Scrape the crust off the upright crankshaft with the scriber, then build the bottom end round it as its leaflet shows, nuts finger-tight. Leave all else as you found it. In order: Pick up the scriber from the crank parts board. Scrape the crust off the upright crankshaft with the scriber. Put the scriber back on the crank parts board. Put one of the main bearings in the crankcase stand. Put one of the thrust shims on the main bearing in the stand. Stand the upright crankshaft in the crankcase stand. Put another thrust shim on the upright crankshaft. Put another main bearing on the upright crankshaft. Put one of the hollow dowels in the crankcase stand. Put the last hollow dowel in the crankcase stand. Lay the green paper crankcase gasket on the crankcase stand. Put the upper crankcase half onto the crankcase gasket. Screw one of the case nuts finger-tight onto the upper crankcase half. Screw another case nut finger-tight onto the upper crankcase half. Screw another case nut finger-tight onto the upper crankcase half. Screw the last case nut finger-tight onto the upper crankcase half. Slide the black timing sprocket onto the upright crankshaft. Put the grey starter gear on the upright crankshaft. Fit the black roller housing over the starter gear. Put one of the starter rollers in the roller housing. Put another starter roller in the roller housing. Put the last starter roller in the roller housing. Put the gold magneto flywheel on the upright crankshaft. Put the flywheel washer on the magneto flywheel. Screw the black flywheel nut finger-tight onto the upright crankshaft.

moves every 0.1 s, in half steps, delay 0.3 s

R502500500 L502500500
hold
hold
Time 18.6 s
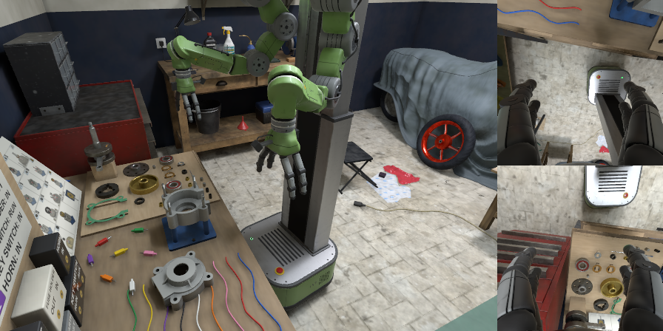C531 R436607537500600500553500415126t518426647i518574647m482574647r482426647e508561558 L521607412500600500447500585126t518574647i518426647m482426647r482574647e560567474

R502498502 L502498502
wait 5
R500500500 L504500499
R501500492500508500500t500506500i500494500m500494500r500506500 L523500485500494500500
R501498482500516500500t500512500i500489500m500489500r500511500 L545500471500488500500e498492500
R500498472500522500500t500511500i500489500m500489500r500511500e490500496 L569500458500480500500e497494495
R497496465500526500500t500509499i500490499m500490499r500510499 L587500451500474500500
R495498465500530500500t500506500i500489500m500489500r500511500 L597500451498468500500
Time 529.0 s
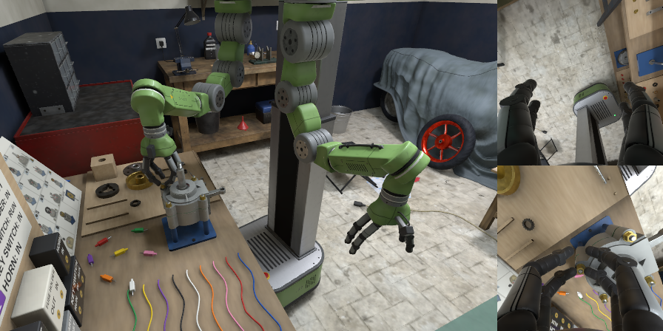C531 R436618429500600500600500494016t519484647i518516646m482514645r482486645e465578497 L585642384500600500400500497126t518574647i518426647m482426647r482574647e551602449

R489498494500392500500
R490498490498390500500
R492498488498392500500
R496498487498392500500e498468489 Le500502498
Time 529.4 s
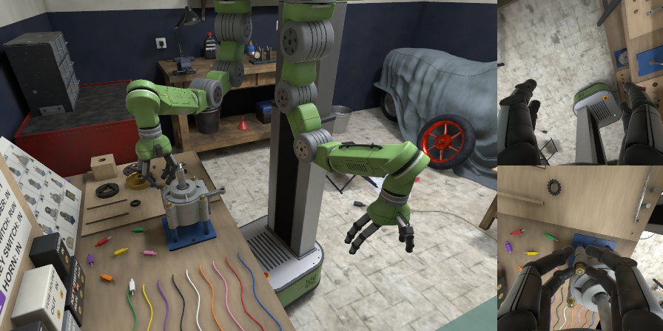C531 R433619427500600500574500567016t519484647i518516646m482516646r482484647e463574496 L585642384500600500400500497126t518574647i518426647m482426647r482574647e551602449

R499496486498392502500
R503496486498390502500
R506498487500390500500
R508498487500392500500
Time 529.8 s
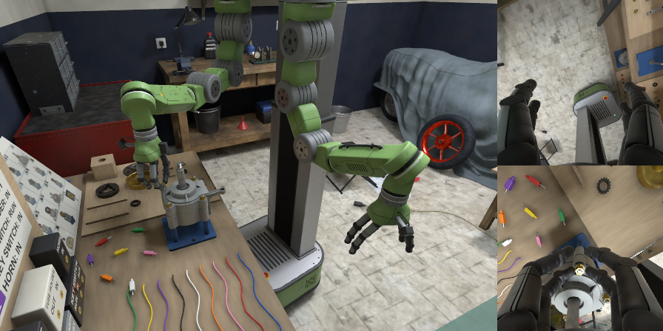C531 R431619424501600500505500600016t519484647i518516646m482516646r482484647e462568494 L585642384500600500400500497126t518574647i518426647m482426647r482574647e551602449

R512498490498392500500
R509498496498418500500
R506498501498462500500
hold
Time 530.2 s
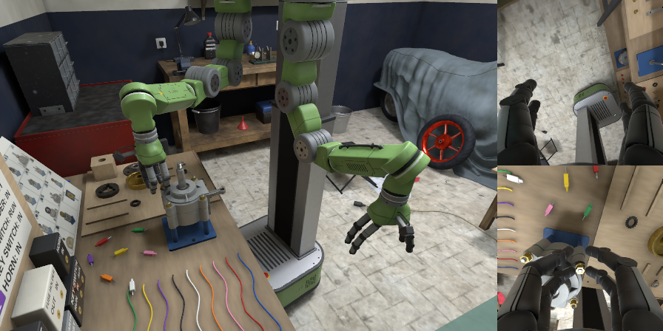C531 R432619421500600501433500574016t519484647i518516646m482516646r482484647e462563492 L585642384500600500400500497126t518574647i518426647m482426647r482574647e551602449

R501500504500500500500
hold
hold
hold
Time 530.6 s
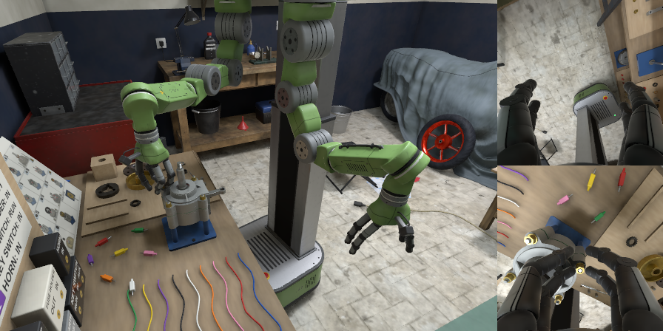C531 R433618420500600500415500553016t519484647i518516646m482516646r482485647e463561492 L585642384500600500400500497126t518574647i518426647m482426647r482574647e551602449

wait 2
Rt500504500i500497500m500497500r500504500
Rt500505500i500496500m500495500r500505500
Rt500505500i500496500r500505500
Rt500503500i500496500m500496500
Rt500504498i500495498m500494497r500506497
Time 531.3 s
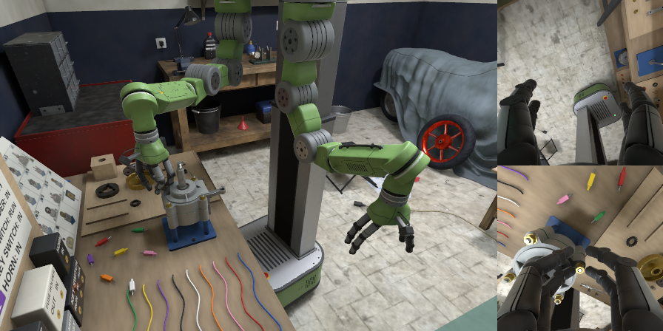C531 R433618420501600500415501553015t519485647i518515646m482515646r482485647e462561492 L585642384500600500400500497126t518574647i518426647m482426647r482574647e551602449

Rt500508496i500489495m500487494r500513494
Rt500510495i500486493m500483492r500518492
R500498502500504500500t500508496i500488494m500483492r500518492
R499498504500518500500i500488494r500518491
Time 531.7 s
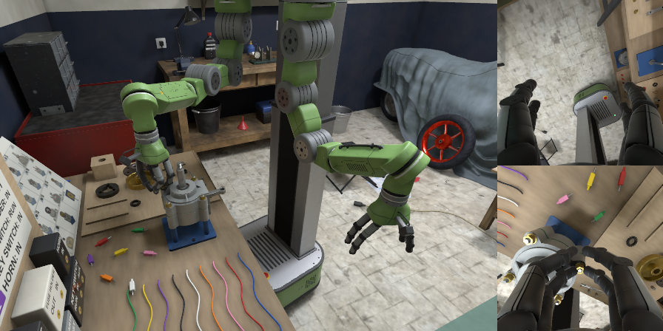C531 R433619420500600500415500553004t519491646i518510646m482512647r482488647e463561492 L585642384500600500400500497126t518574647i518426647m482426647r482574647e551602449

R494498509500556502500
R492498513500590502500m500482491r500519491
R491498517500606500500t500508496m500481491
R492498519500608500500
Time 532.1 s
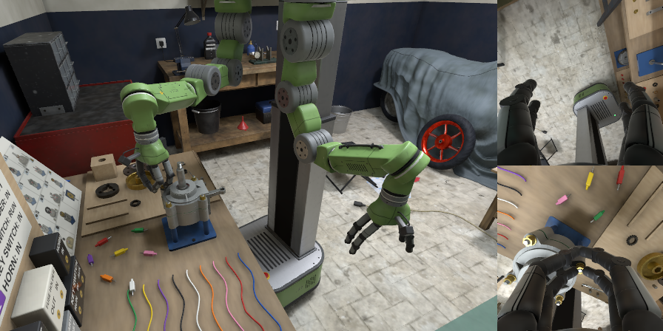C531 R433619420500600500418500558000t519494644i518506644m482511646r482489646e462561492 L585642384500600500400500497126t518574647i518426647m482426647r482574647e551602449

R496498520500608500500
R498498520500608500500
R502500521500608500500
R507500520500608500500
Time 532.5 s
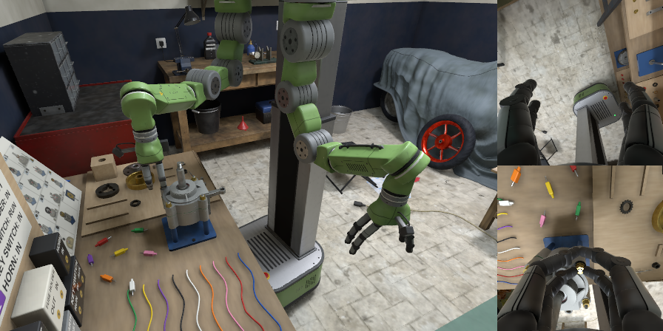C531 R431619423500600500475500597000t519494644i518506644m482512646r482488646e462566493 L585642384500600500400500497126t518574647i518426647m482426647r482574647e551602449

R509498518502606500500
R511498516502608498500
R514500515500608498500
R516498511500608500500
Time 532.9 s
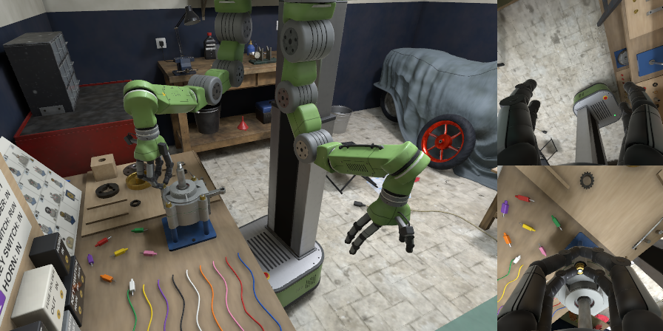C531 R432619426500600499550501587000t519494644i518506644m482511646r482488647e463571496 L585642384500600500400500497126t518574647i518426647m482426647r482574647e551602449

R517498509502608500500
R517498505502606498500
R516498501500606498500
R514500499500594500500t500507497i500489495
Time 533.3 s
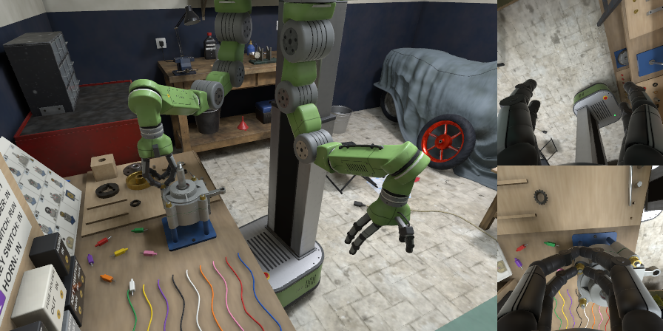C531 R434619428500600499597500526000t519494644i518506644m482512646r482488647e464576497 L585642384500600500400500497126t518574647i518426647m482426647r482574647e551602449

R510504500500556500500t500505498i500492497m500486494r500514494
R504504503500520498500t500507497i500490496m500485493r500515493
Rt500507497i500491496m500485494r500514494
Rt500506497i500491496m500486494r500513494
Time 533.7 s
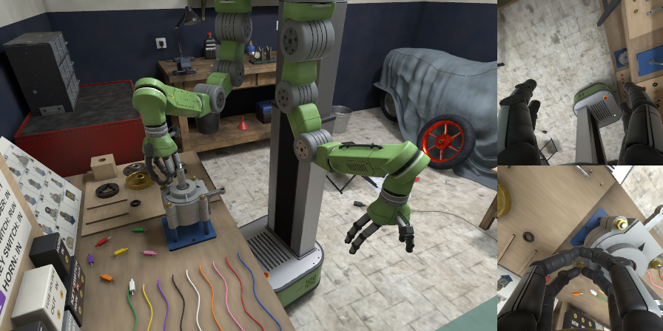C531 R437618428500600499589500454000t519495644i518505643m482509645r482492645e465579497 L585642384500600500400500497126t518574647i518426647m482426647r482574647e551602449

R501506504502498500500i500492496m500487494
Rt500501499i500497498m500493497r500506497
Rt500494501i500506501m500502500r500497500
R501506504t500491502i500510503m500507502r500492502
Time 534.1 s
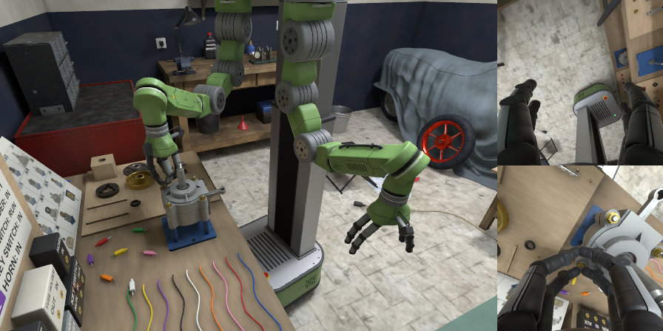C531 R438618428500600499584499446000t519494645i518505644m482509645r482492645e465579497 L585642384500600500400500497126t518574647i518426647m482426647r482574647e551602449

Rt500492502m500508502r500491502
Ri500506502m500508502r500492502
R499500504500486500500
R495500507500446500500m500501500r500499500
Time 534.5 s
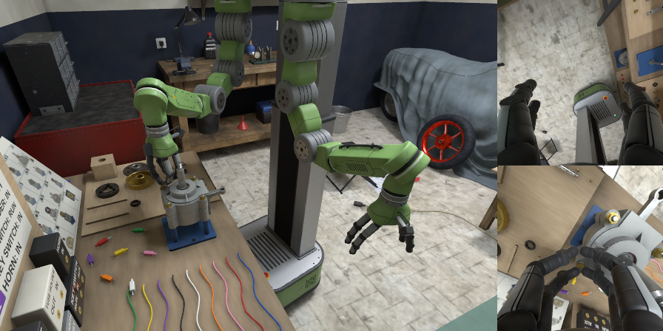C531 R438618428500600499584500446006t519488646i518510645m482511645r482490645e465579496 L585642384500600500400500497126t518574647i518426647m482426647r482574647e551602449

R490500508500410500500m500499500r500501500
R486502508500392500500
R485502503500390500500
R484500499500390500500
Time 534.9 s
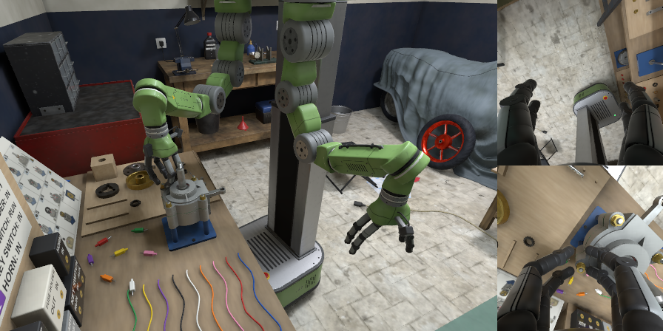C531 R437618428500600499591500459016t519484647i518516647m482517646r482483647e465579497 L585642384500600500400500497126t518574647i518426647m482426647r482574647e551602449

R485498495500390502500
R487498494500392502500
R489498492500392502500
R492496488498392500500
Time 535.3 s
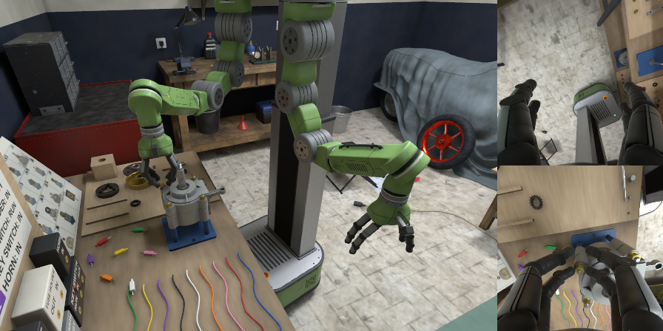C531 R434619428501600500593499536016t519484647i518516647m482516646r482484647e463575497 L585642384500600500400500497126t518574647i518426647m482426647r482574647e551602449

R494496487498390500500
R496498487498390500500
R501498486498392500500
R504498487498392500500
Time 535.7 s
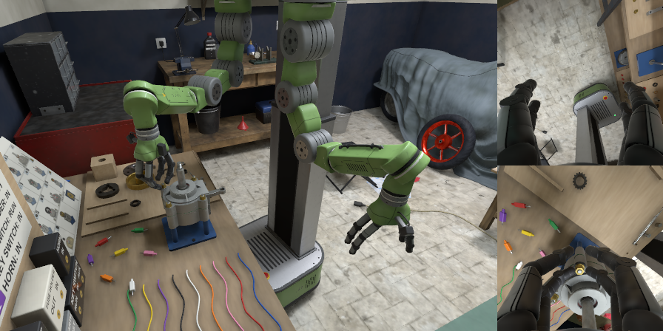C531 R431619425500600500532500595016t519484647i518516647m482516647r482484647e462569495 L585642384500600500400500497126t518574647i518426647m482426647r482574647e551602449

R508496487498392502500
R510498490498392502500
R512498492498404500500
R509498498500444500500e503478496 Le500502498
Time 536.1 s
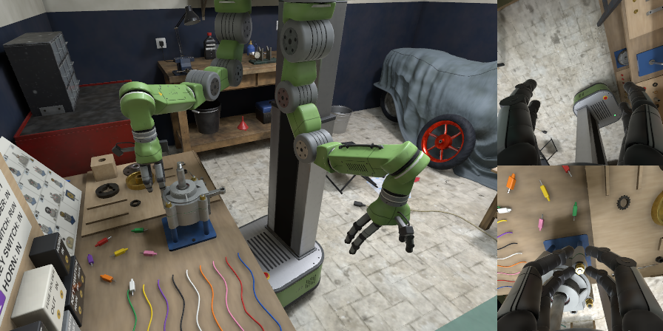C531 R431619422501600500464500593016t519484647i518516647m482516647r482484647e462565493 L585642384500600500400500497126t518574647i518426647m482426647r482574647e551602449

R504500503500480500500
hold
hold
hold
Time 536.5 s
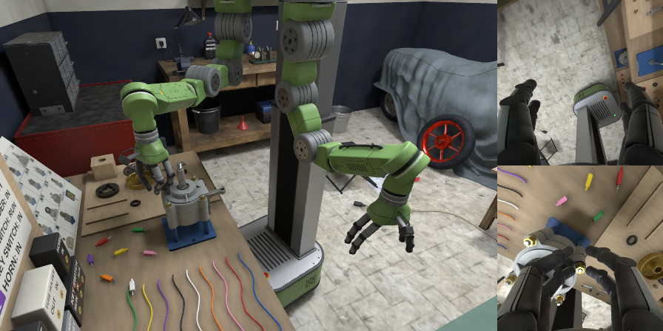C531 R433618420500600500416500554016t519484647i518516647m482516647r482484647e463561492 L585642384500600500400500497126t518574647i518426647m482426647r482574647e551602449

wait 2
Rt500505500i500496500m500496500r500504500
Rt500506500i500494500m500495500r500505500
Rm500495500r500505500
Rt500504498i500494498m500495498r500505498
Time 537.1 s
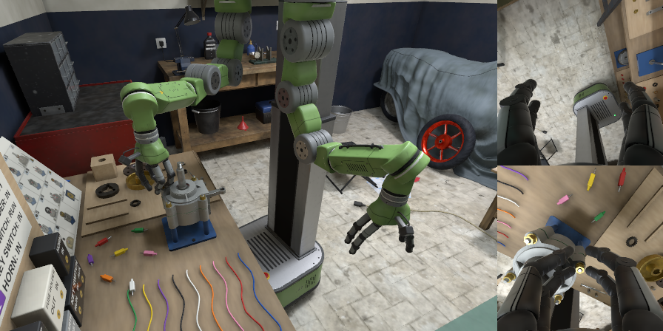C531 R433618420501600500415501553016t519484647i518516647m482516647r482484647e462561492 L585642384500600500400500497126t518574647i518426647m482426647r482574647e551603449

Rt500509496i500487494m500487494r500513494
R500498502500504502500t500500501i500500501m500498500r500502500
R499498504500520500500t500498502i500503502r500502501
R495498507500556500500t500498501
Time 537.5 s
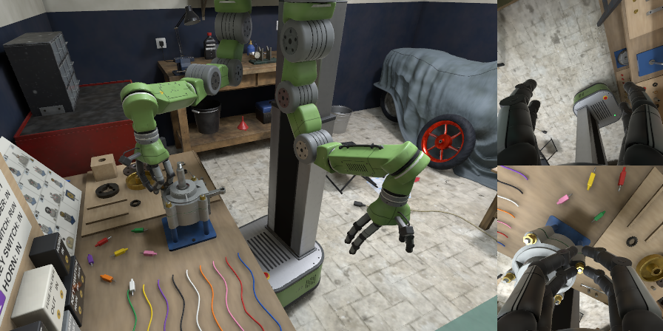C531 R433619420500600500415500553004t519490646i518510646m482511647r482488647e463561492 L585642384500600500400500497126t518574647i518426647m482426647r482574647e551603449

R492498513500590500500m500497500
R491500517500606500500
R494500519500608500500m500496499r500503499
R496500520500608500500m500495498r500504498
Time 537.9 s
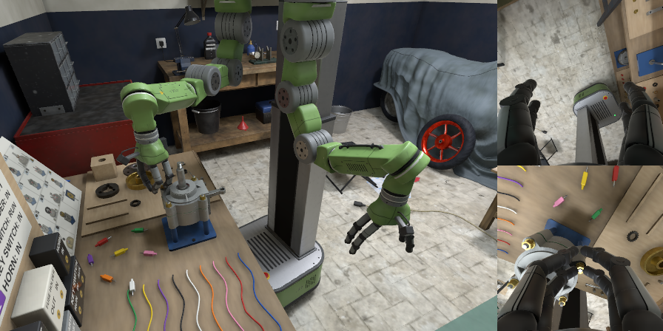C531 R432618421500600500426500568002t519491647i518509647m482512647r482489647e462562492 L585642384500600500400500497126t518574647i518426647m482426647r482574647e551603449

R500500520500608500500m500494498r500505498
R503500519500608500500r500506498
R507498518502608500500m500494498
R509500518502606500500m500493497r500508497
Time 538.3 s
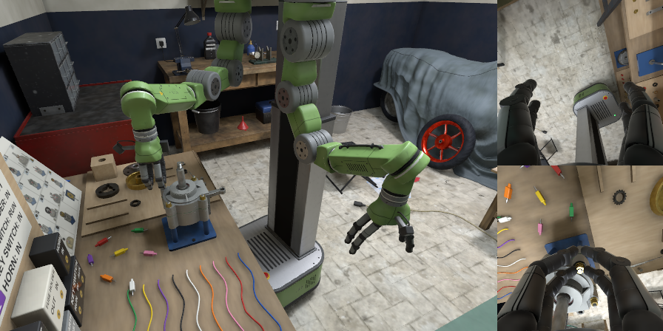C531 R431618424500600499494501600003t519491647i518509647m482512648r482487648e462567494 L585642384500600500400500497126t518574647i518426647m482426647r482574647e551603449

R512500514500606500500
R514500513500608500500m500492497r500509496
R514498511500608498500r500510496
R517498507500608498500m500491497
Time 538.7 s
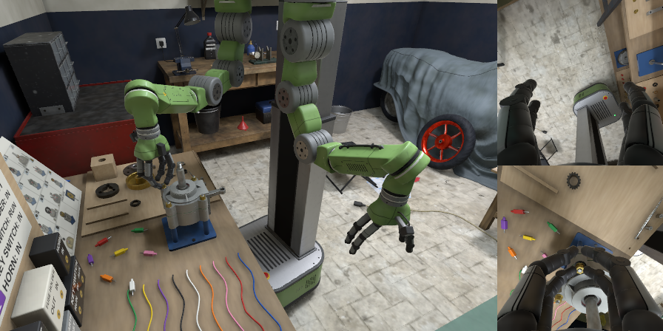C531 R432618427500600500566500575003t519491647i518509647m482512648r482487648e463572496 L585642384500600500400500497126t518574647i518426647m482426647r482574647e551603449

R518498503502608500500r500511496
R516498501502608500500m500490496
R514498499500594500500r500510496
R508498499500556500500r500509496
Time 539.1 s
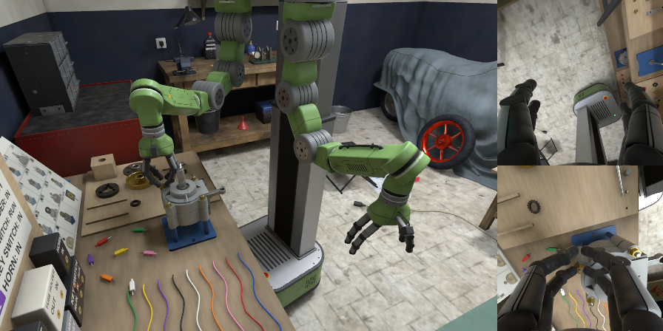C531 R435619428500600499600500507003t519491647i518509647m482512648r482487648e464577498 L585642384500600500400500497126t518574647i518426647m482426647r482574647e551603449

Rm500491496
hold
hold
Rt500496500i500504500m500493496r500506496
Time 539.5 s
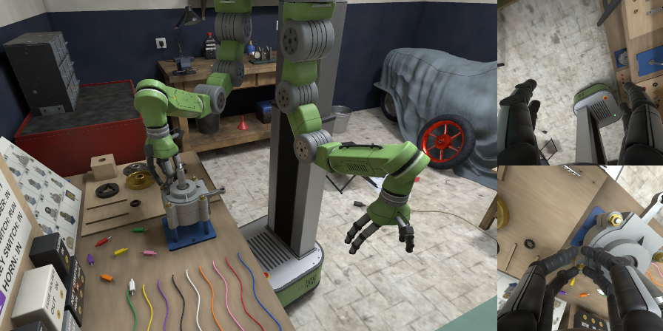C531 R438619428500600500585500447003t519491647i518509647m482511647r482490647e465579497 L585642384500600500400500497126t518574647i518426647m482426647r482574647e551603449

Rt500493500i500507500m500496496r500503497
Rm500498497r500501498
Rm500499497r500500498
Rm500501499r500497500
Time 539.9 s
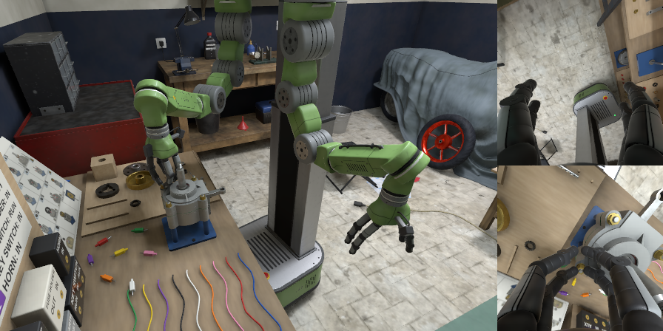C531 R438618428500600500584500446004t519490647i518510647m482512647r482489646e465579496 L585642384500600500400500497126t518574647i518426647m482426647r482574647e551603449

Rm500502500r500497501
R499500504500488500500m500503501r500496501
R493500507498448500500m500503502r500497502
R486500508500410500500m500503502
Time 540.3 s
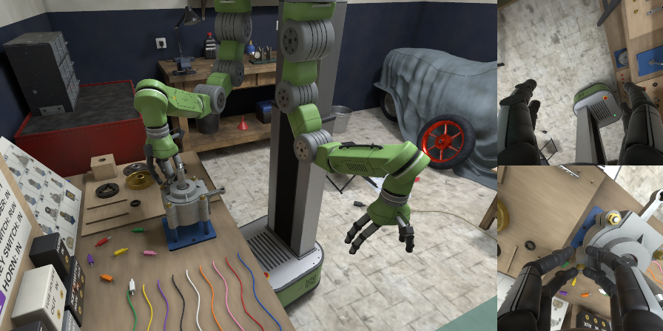C531 R438618428500600500584500446016t519484647i518516647m482512644r482488644e465579496 L585642384500600500400500497126t518574647i518426647m482426647r482574647e551603449

R484500507500394500500r500499501
R485500503500392500500
R486500501500390500500
R487498496500390500500
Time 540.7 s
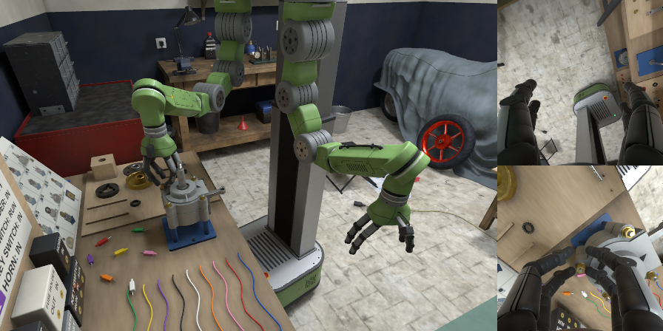C531 R436618428500600500599500487016t519484647i518516647m482515646r482484647e465578497 L585642384500600500400500497126t518574647i518426647m482426647r482574647e551603449

R487498494498392500500
R488498490498392500500
R492498488498392502500
R494496487498390502500
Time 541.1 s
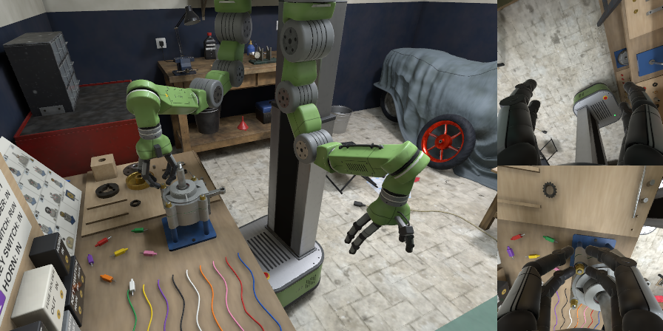C531 R433619428500600500579499561016t519484647i518516647m482516646r482484647e463574497 L585642384500600500400500497126t518574647i518426647m482426647r482574647e551603449

R498498487498392500500
R501498486500392500500
R504498487500392502500
R508496487498390502500
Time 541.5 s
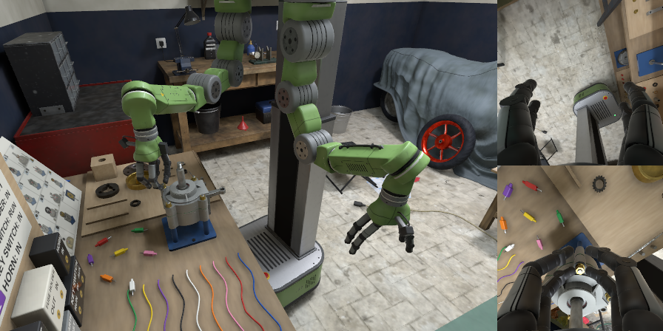C531 R431619425500600500512500599016t519484647i518516647m482516646r482484647e462569495 L585642384500600500400500497126t518574647i518426647m482426647r482574647e551603449

R510498490498392500500
R511498494498404500500
R508498499500444500500e503482496 Le500502498
R506500503500480500500e500488498 Le500504498
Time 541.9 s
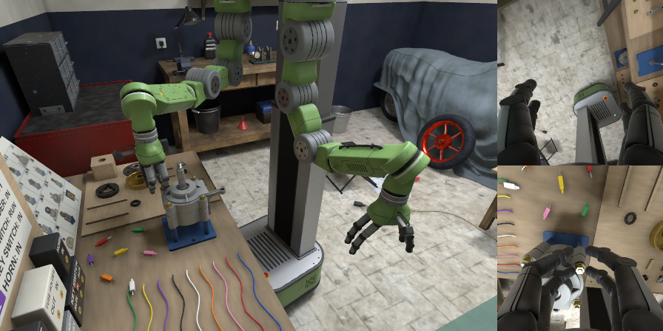C531 R432619421500600500439500579016t519484647i518516647m482516646r482484647e462564492 L585642384500600500400500497126t518574647i518426647m482426647r482574647e551603449

Rr500499500
hold
Rt500504500i500496500m500497500r500503500
Rt500505500i500495500m500496500r500504500
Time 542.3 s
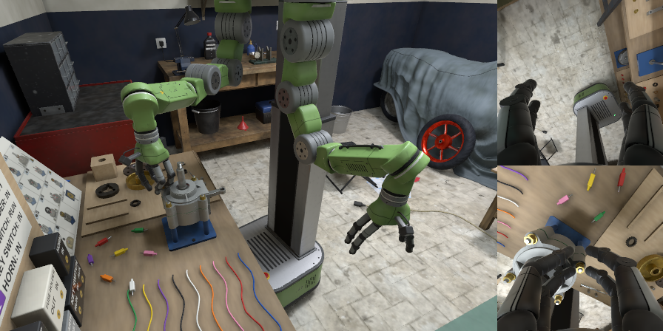C531 R433618420500600500415500553016t519484647i518516647m482516646r482485646e463561492 L585642384500600500400500497126t518574647i518426647m482426647r482574647e551603449

Rt500505500i500494500m500496500
Rt500502500i500498500m500498500r500502500
R500500502t500507498i500490496m500490497r500509497
Rt500501500i500499500m500497500r500502500
R500498502500502500500t500504498i500493497m500494497r500506497
